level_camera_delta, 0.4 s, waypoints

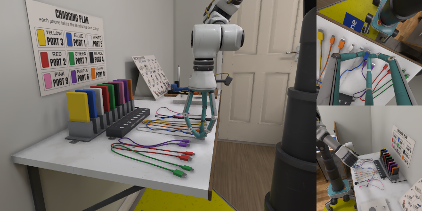R 129 256 612, -1 100 0, -37 0 -93, 7, tips 0 -22 198, 3 1 198, -5 2 198. Base. Camera 286, 0 25 97, 100 2 0

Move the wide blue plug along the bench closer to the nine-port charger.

R507501500500492500513t500517495i477487487m523488488 B500500500
